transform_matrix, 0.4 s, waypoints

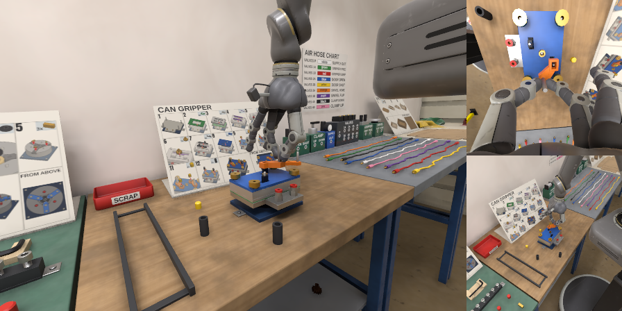R 430 148 130, 6 5 -100, 95 29 7, 3, tips 0 -15 175, 30 95 176, 0 12 178, -30 94 176. Base. Camera -57 367 241, 96 -19 -22, -21 -98 -6
matrix: -0.291 0.955 0.061 0.430 0.956 0.288 0.052 0.148 0.032 0.073 -0.997 0.130; gripper: 0.003; thumb: 0.000 -0.015 0.175; index: 0.030 0.095 0.176; middle: 0.000 0.012 0.178; ring: -0.030 0.094 0.176
base: 0.000 0.000 0.000

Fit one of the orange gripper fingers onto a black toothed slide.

matrix: -0.291 0.955 0.062 0.430 0.956 0.288 0.053 0.147 0.033 0.074 -0.997 0.123; gripper: 0.000; thumb: 0.000 0.002 0.167; index: 0.030 0.094 0.176; middle: 0.000 -0.016 0.163
